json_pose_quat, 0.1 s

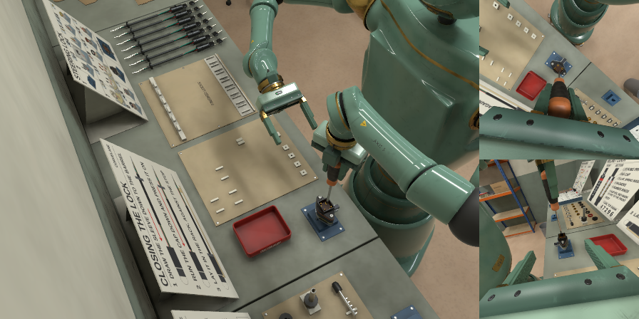R 379 -82 992, 1 93 -36, 100 -1 1, 95. L 384 91 1050, 0 0 -100, -42 91 0, 29. Base. Camera 793 515 1919, -22 -52 -82, -89 45 -5
{"right": {"position": [0.379, -0.082, 0.992], "rotation": [0.396, -0.582, -0.582, -0.406], "gripper": 0.095}, "left": {"position": [0.384, 0.091, 1.050], "rotation": [0.001, 0.215, -0.977, 0.000], "gripper": 0.029}, "base": [0.000, 0.000, 0.000]}

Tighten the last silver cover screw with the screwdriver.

{"right": {"position": [0.379, -0.083, 0.992]}, "left": {"position": [0.384, 0.079, 1.051], "rotation": [0.000, 0.453, -0.892, 0.000], "gripper": 0.000}}
